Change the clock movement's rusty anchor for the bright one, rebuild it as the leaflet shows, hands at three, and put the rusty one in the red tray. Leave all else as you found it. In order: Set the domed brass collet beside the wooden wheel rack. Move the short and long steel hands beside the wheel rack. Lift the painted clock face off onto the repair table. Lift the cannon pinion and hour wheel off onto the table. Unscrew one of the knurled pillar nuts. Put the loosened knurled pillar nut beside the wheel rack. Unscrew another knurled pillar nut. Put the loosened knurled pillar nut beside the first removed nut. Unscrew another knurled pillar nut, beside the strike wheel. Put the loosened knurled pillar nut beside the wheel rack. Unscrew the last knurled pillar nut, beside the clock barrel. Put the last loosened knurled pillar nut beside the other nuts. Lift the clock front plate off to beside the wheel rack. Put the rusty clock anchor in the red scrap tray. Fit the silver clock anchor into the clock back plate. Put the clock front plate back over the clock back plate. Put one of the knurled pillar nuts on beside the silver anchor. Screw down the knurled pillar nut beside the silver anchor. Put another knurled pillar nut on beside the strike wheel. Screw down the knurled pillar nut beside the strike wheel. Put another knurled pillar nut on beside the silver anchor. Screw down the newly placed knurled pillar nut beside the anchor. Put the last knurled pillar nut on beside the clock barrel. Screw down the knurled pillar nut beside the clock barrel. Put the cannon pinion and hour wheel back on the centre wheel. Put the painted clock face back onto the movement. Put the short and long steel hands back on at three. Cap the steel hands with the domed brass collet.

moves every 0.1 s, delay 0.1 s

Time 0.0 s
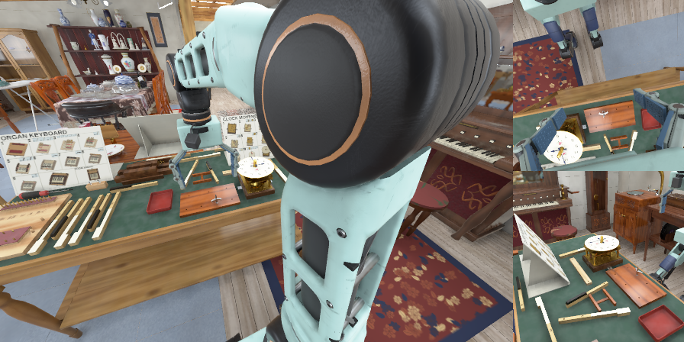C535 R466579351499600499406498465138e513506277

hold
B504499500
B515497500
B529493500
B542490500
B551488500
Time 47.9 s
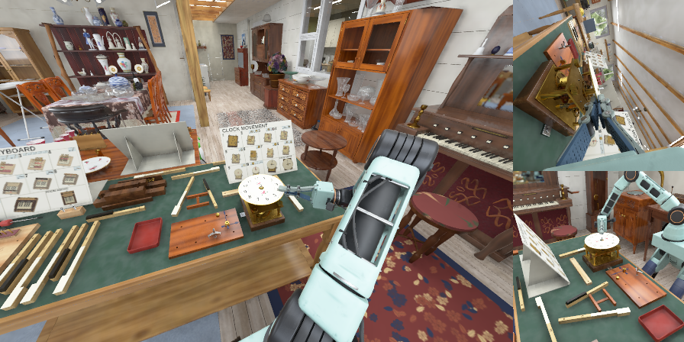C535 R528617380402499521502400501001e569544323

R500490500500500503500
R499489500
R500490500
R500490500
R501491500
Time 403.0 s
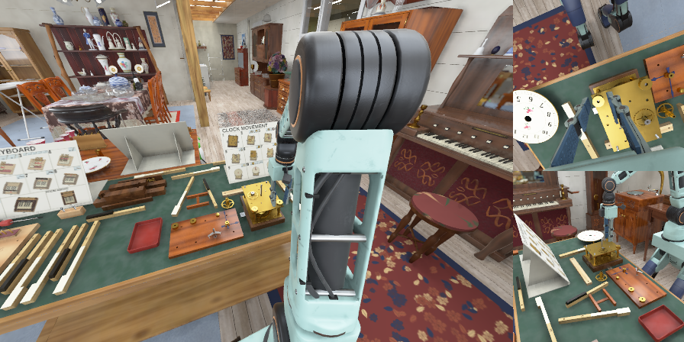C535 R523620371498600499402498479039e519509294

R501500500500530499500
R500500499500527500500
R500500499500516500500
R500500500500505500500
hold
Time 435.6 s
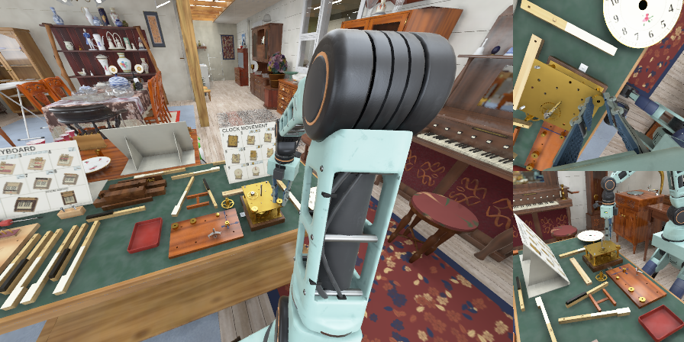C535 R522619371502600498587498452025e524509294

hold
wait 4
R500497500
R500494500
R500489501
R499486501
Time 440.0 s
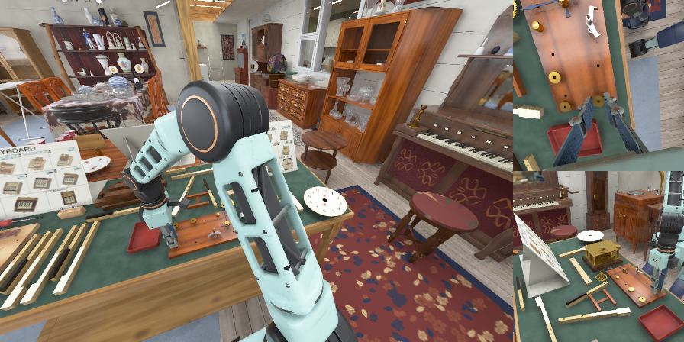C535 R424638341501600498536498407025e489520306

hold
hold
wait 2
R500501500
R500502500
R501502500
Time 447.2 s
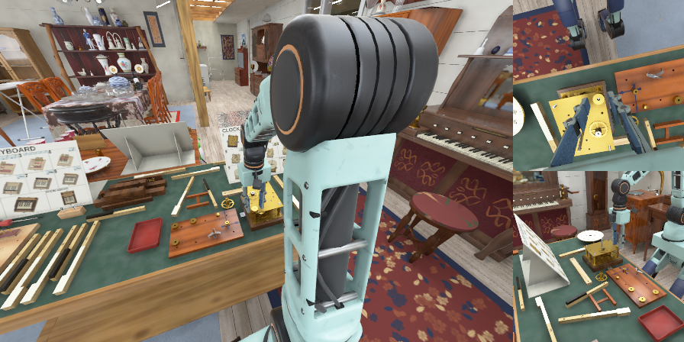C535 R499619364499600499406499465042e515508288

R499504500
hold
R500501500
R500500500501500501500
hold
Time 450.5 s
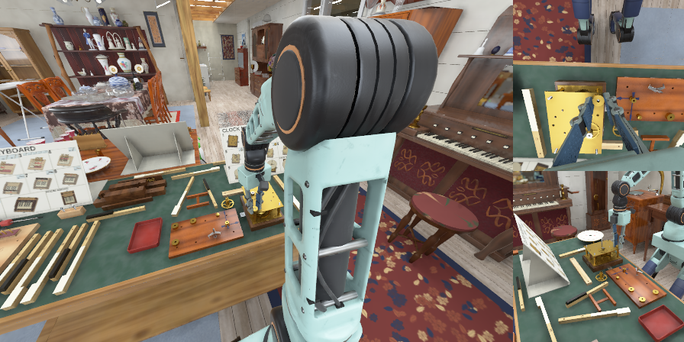C535 R498621364498600499419498441025e516508289

R500500500500485500500
R500500500500485500500
R500500500500485500500
R500500500500485499500
R500500500500485499500
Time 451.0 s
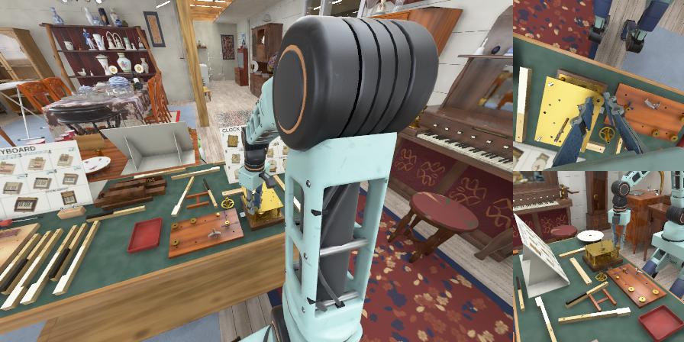C535 R498621364498600499437498422025e516508289

R501500500501485500500
R501500500501485500500
R501500500500485500500
R500500500500485499500
R500500500500485499500
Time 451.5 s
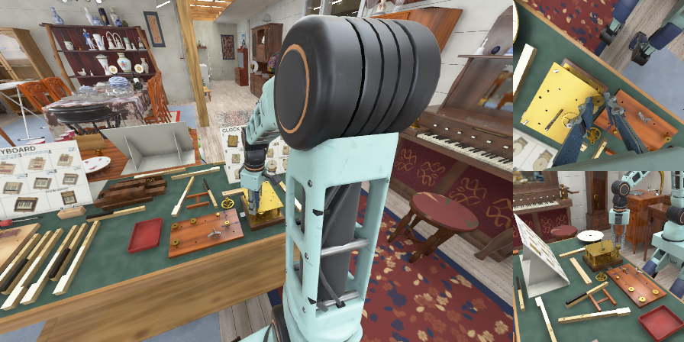C535 R498621364499600499465498406025e516508289

R500500500500485500500
R500500500500488500500
hold
hold
R500500500500498500500
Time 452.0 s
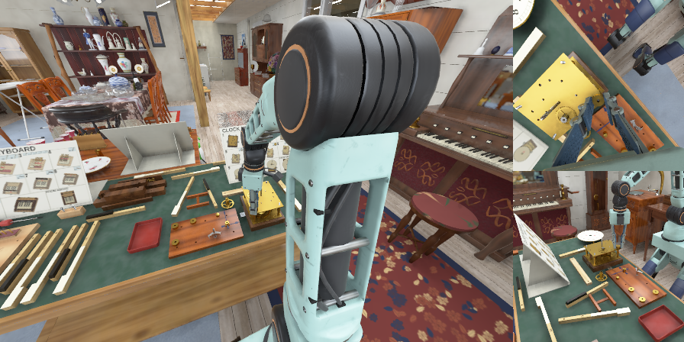C535 R498621364499600498484498401025e516508289

R500500500501486500500
R500500500501472500500
R500500500500466500500
R500500500500466500500
R500500500501466500500
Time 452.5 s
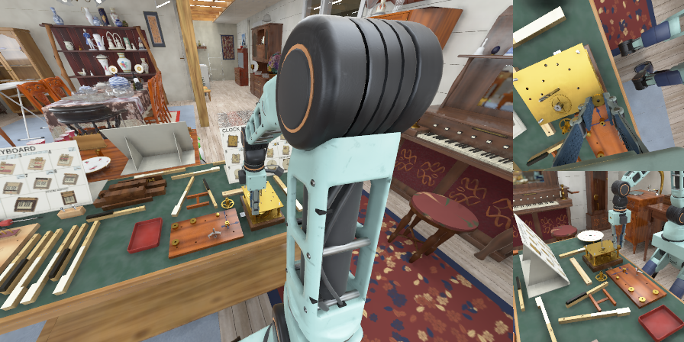C535 R497621363500600498525498403025e517508289

R500500500501466500500
R500500500501466500500
R500500500501466500500
R500500500501466500500
R501499500500466500500
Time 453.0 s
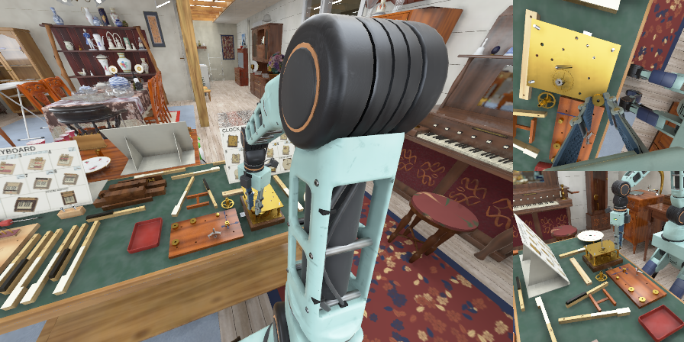C535 R497621363501600499578499438025e518508289

R501499500500466500500
R501499500501469500500
R500500500501480500500
hold
hold
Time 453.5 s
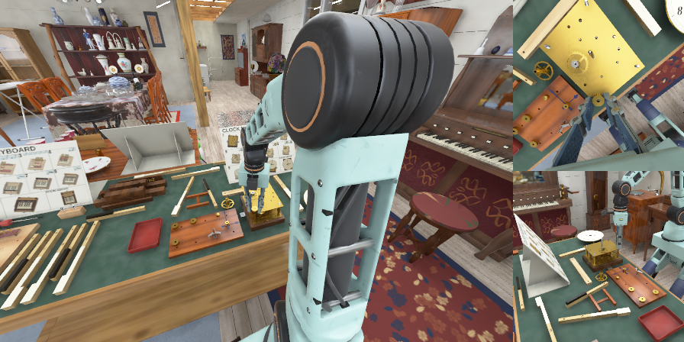C535 R497621362501600500598499483025e518508289

hold
R500500500500500500500
R500499500
hold
R500500500
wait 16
R500500500500500500514
hold
hold
hold
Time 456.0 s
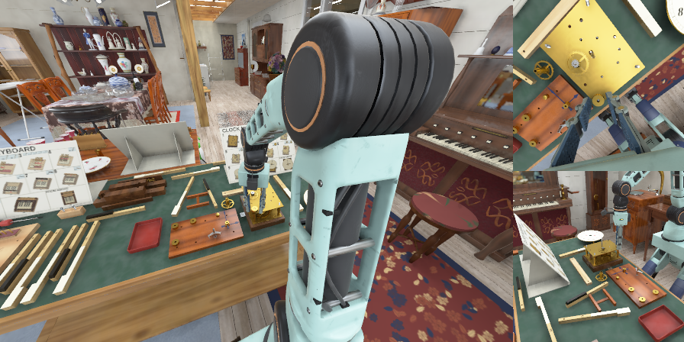C535 R497621362501600500599499484040e518508289

hold
hold
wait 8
R500500500500505500500
R500500500500517500500
R500500501500526500500
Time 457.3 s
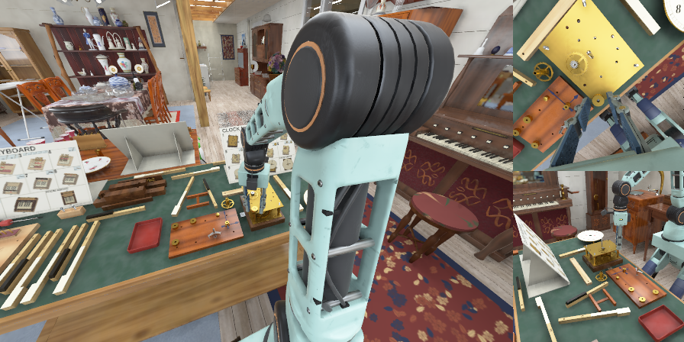C535 R497621362501600500598499481039e518508289

R500500501500529500500
R500500500500530500500
R500500500500531500500
R500500500500530500500
R500500500500530500500
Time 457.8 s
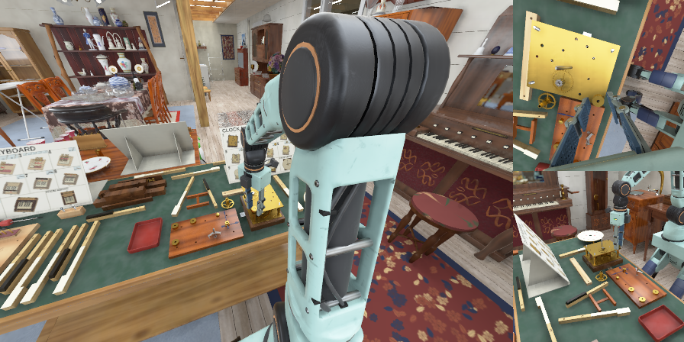C535 R497621363501600499570499428039e518508289

R500500500500530500500
R500500500500530501500
R500500501499531501500
R500500500499530500500
R500500500500530500500
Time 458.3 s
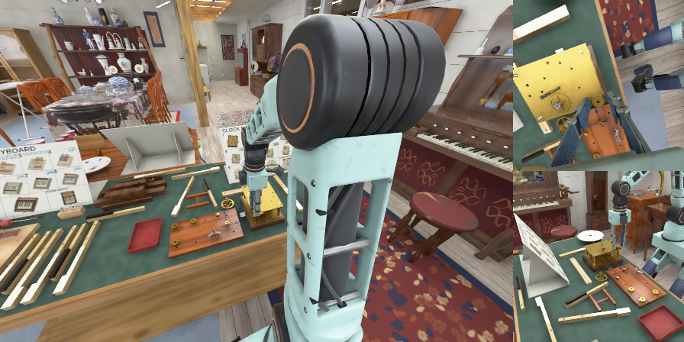C535 R498621363500600498524499403039e517508289

R500500500500530500500
R500500501500530500500
R500500501500531500500
R500500500500530500500
R500500500500530500500
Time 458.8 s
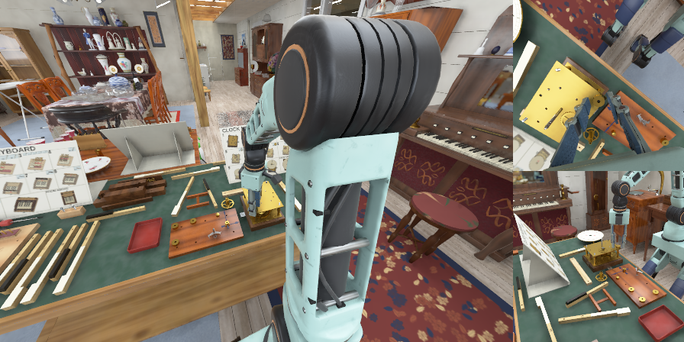C535 R498621364499600499462498408039e516508289

R500500500500530500500
R500500499500530500500
R500500499499530500500
R500500500499530500500
R500500501500530500500
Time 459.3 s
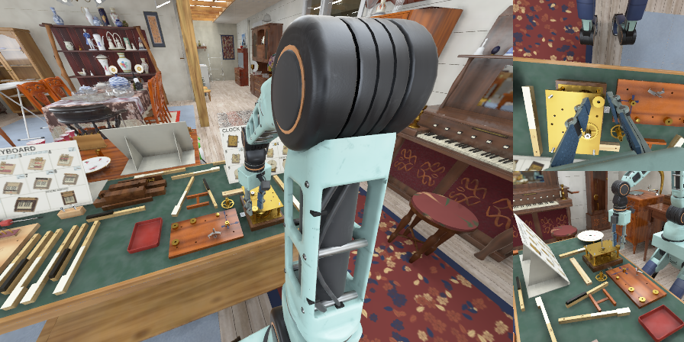C535 R499621363498600499417498444039e516508289

R500500500500531500500
R500500500500530500500
R500500500500529500500
R500500500500530500500
R500500500500526500500
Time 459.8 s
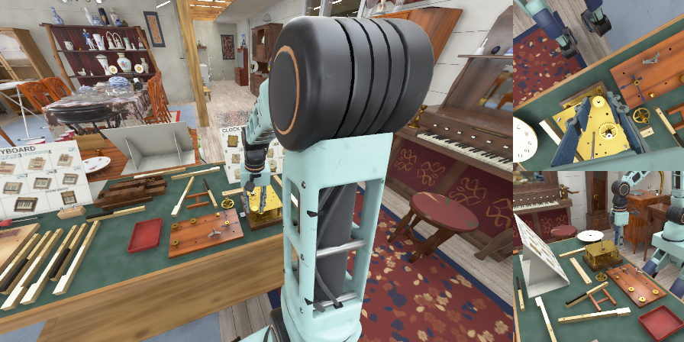C535 R499621363498600500400498499039e515508288

R500500500500513500500
hold
hold
R500500501500500500500
hold
R500500500
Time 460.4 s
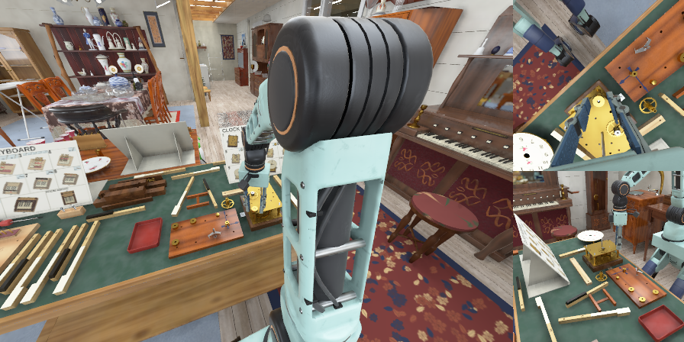C535 R499621363498600500401498516039e515508289

hold
hold
R500500500500500500461
hold
hold
hold
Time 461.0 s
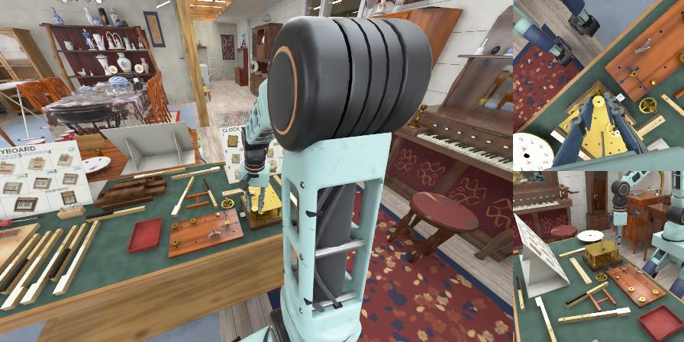C535 R499621363498600500401498516026e515508288

hold
hold
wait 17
R500500500500494500500
R500500500500479500500
R500500500500466500500
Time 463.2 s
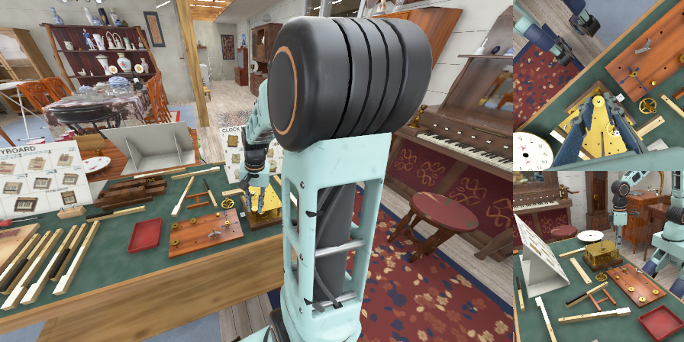C535 R499621363498600500401498513025e515508288

R500500500501461500500
R500500500501461500500
R500500500500462500500
R500500500500461500500
R500500500500460500500
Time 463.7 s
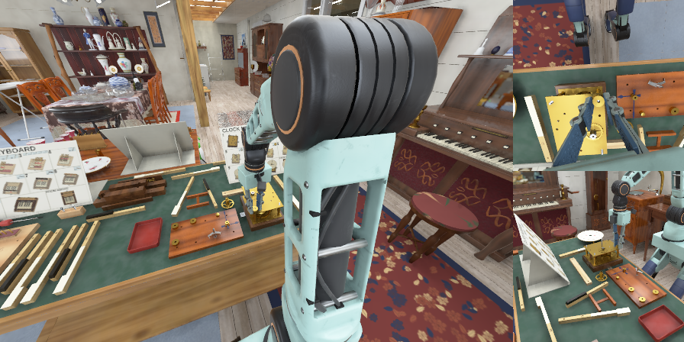C535 R499621363498600499416498446025e516508289

R500500500500461500500
R500500500500461500500
R500500500500461500500
R500500500500461500500
R500500500501461500500
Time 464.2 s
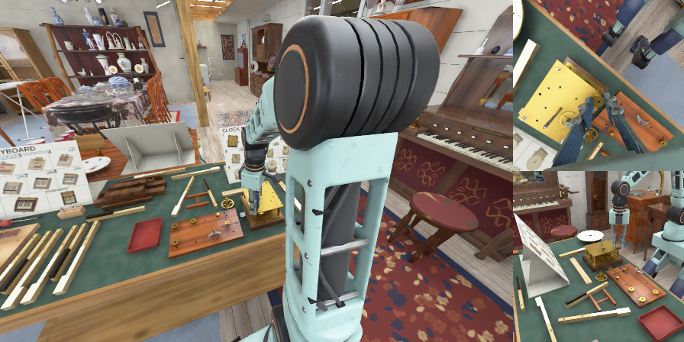C535 R498621364499600498476498403025e516508289

R500500500501461500500
R500500500501461500500
R500500500501461500500
R500500500501461500500
R500500500501461500500
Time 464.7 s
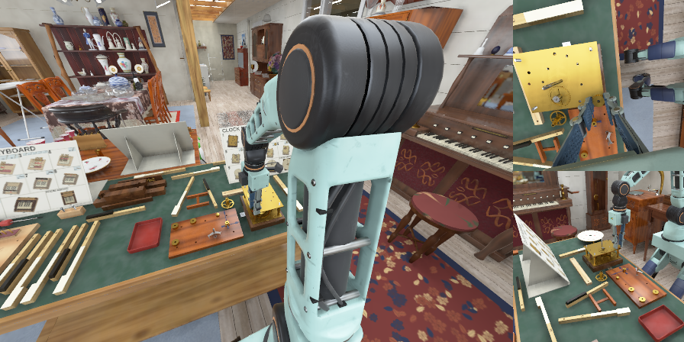C535 R497621363500600498541498409025e517508289

R500500500501461500500
R500500500501460500500
R500500500501462500500
R500500500500468500500
R500500500500482500500
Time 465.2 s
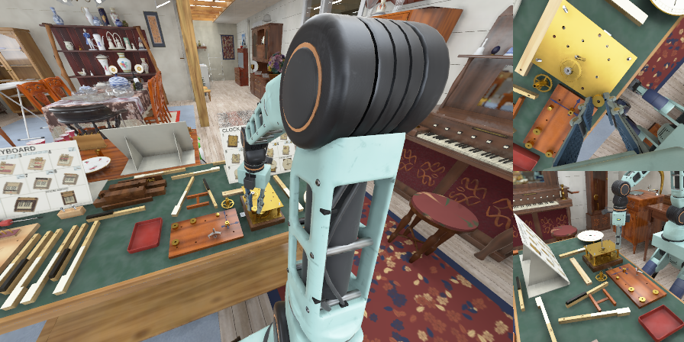C535 R497621363502600500595498469025e518508289

hold
hold
hold
hold
hold
R500499500
hold
R500500500
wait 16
R500500500500500500514
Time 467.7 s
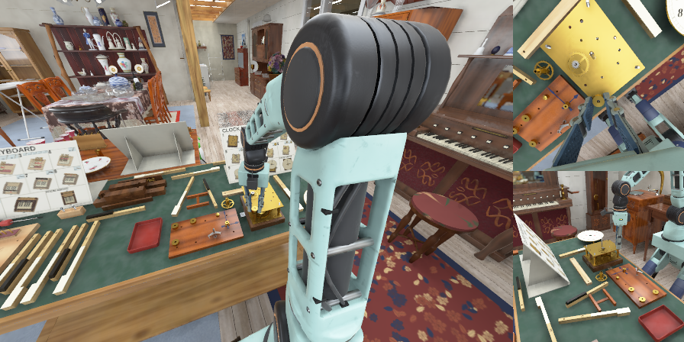C535 R497621363502600500599498484025e518508289

hold
hold
hold
hold
hold
